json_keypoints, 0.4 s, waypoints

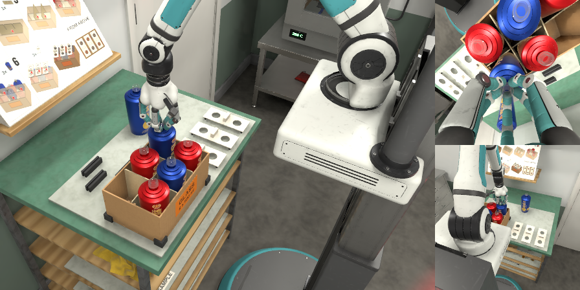R 521 102 230, 0 -2 -100, 100 0 0, 17, tips 0 -18 146, 16 -5 145, 9 13 146, -10 13 147, -17 -5 146. Base. Camera 42 810 967, 28 -67 -69, -89 -44 6
{"arm": {"points": [521.3, 104.5, 349.7, 502.5, 102.1, 229.8, 539.8, 102.0, 229.7], "thumb": [0.0, -17.6, 145.9], "index": [15.6, -5.2, 145.5], "middle": [9.3, 12.8, 145.9], "ring": [-10.0, 13.0, 146.7], "little": [-16.8, -5.2, 146.4]}, "base": [0.0, 0.0, 0.000]}

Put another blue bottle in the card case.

{"arm": {"points": [520.7, 104.3, 322.3, 499.4, 102.0, 202.3, 542.7, 101.9, 202.4], "thumb": [0.0, 12.1, 125.1], "index": [-20.9, 6.7, 113.7], "middle": [-14.2, -18.1, 112.2], "ring": [13.2, -21.8, 111.6], "little": [23.1, 5.1, 112.4]}}
